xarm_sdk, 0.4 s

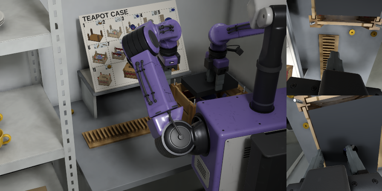R 518 -82 191, 0 0 -100, 99 14 0, 52. L 551 104 211, 0 0 -100, -100 0 0, 0. Base. Camera -891 626 1133, 81 -24 -54, -28 -96 1
right.set_servo_cartesian([517.6, -82.1, 190.5, 179.9, 0.0, 97.9])
right.set_gripper_position(474)
left.set_servo_cartesian([550.5, 104.3, 210.7, -180.0, 0.1, -90.3])
left.set_gripper_position(0)
base.move(0.0, 0.0, 0.0)

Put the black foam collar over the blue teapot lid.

right.set_servo_cartesian([516.2, -81.4, 172.2, 180.0, 0.0, 97.4])
right.set_gripper_position(407)
left.set_servo_cartesian([550.7, 104.1, 210.7, -180.0, 0.1, -90.3])
